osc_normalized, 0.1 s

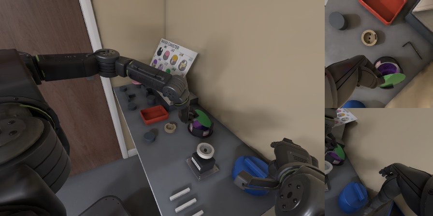R 453 -452 1041, 41 10 -91, 88 20 42, 81, tips 13 -10 103, 18 89 104, 3 90 105, -11 90 102, -24 88 86. L 583 -156 939, 78 -42 -47, 42 -22 88, 0, tips 13 -32 104, 14 -41 105, 5 -37 54, -8 -35 48, -18 -35 43. Base. Camera 131 -421 1352, 56 59 -58, 72 -69 -1

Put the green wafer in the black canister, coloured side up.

[0.000, 0.000, 0.000, 0.000, 0.000, 0.000, -1.00, 0.000, 0.000, 0.000, 0.000, 0.000, 0.000, 0.000, 0.000, 0.000, 0.000, 0.000, 0.000, 0.000, 0.000, 0.000, 0.000, 0.003, -0.039, 0.000, 0.000, 0.000, 1.00, 0.000, 0.000, 0.000, 0.000, 0.000, 0.000, 0.000, 0.000, 0.000, 0.000, 0.000, 0.000, 0.000, 0.000, 0.000, 0.000, 0.000, 0.000]
